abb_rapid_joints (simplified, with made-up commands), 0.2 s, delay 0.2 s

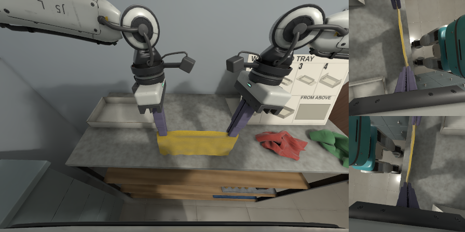R joints 117 49 -107 114 -60 86 -27, 357 -180 1043, -17 11 -98, 98 -2 -18, 2. L joints 124 21 -114 104 -49 71 -22, 361 35 1042, -17 -10 -98, -99 2 17, 2. Torso joints 386. Base. Head 0 49. Camera 148 0 1353, 66 0 -75, 0 -100 0
T_ROB_R: MoveAbsJ [117.5,49.5,-106.7,114.5,-60.3,86.2,-26.8], v10, fine, tool0;
T_ROB_R: g_MoveTo 2.4;
T_ROB_L: MoveAbsJ [124.2,20.7,-114.2,104.2,-48.8,71.3,-22.0], v10, fine, tool0;
T_ROB_L: g_MoveTo 2.1;
Set_torso [386.4];
Set_base [0.0,0.0,0.0];
Set_head [0.0,48.6];

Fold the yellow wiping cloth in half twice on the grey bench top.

T_ROB_R: MoveAbsJ [118.8,52.5,-106.8,122.3,-56.4,86.4,-22.1], v200, fine, tool0;
T_ROB_R: g_MoveTo 5.2;
T_ROB_L: MoveAbsJ [125.2,21.7,-112.8,111.4,-45.8,69.9,-17.1], v150, fine, tool0;
T_ROB_L: g_MoveTo 0.0;
Set_base [-0.1,0.0,0.0];
Set_head [0.2,48.5];
